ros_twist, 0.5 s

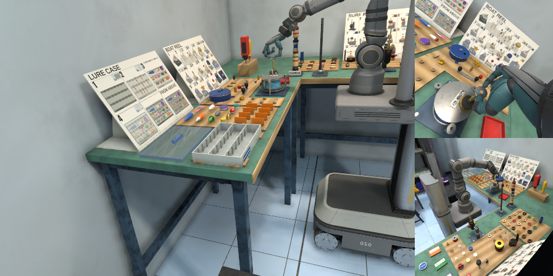R 463 28 955, 1 21 -98, 100 -2 0, 12, tips 14 21 91, 15 54 92, 5 38 53. Base. Camera 167 1428 1223, 40 -82 -42, -91 -39 -11

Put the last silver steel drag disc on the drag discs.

twist: {linear: {x: -0.001, y: 0.001, z: -0.001}, angular: {x: -0.01, y: -0.01, z: 0.00}}
gripper: {position: 0.010}
thumb: {thumb_x: -0.001, thumb_y: -0.003, thumb_z: 0.001}
index: {index_x: -0.002, index_y: 0.002, index_z: 0.000}
middle: {middle_x: 0.000, middle_y: -0.002, middle_z: 0.007}
cmd_vel: {linear: {x: 0.000, y: 0.000}, angular: {z: 0.000}}
